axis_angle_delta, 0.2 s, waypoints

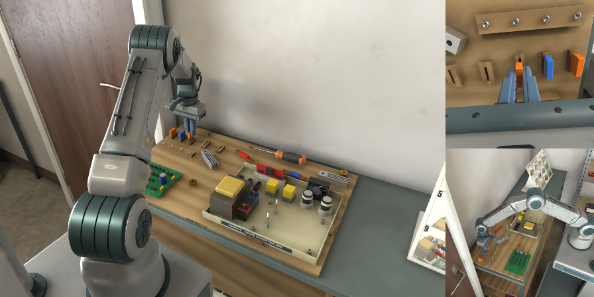R 618 288 57, -1 0 -100, -7 100 0, 8. Base. Camera -158 -390 702, 67 47 -57, 56 -83 -2

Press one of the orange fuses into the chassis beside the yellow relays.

position: -0.1 -0.5 0.4; rotation: -0.77 -0.40 -0.50 0.3; gripper: 0.0
base: 0.0 0.0 0.0
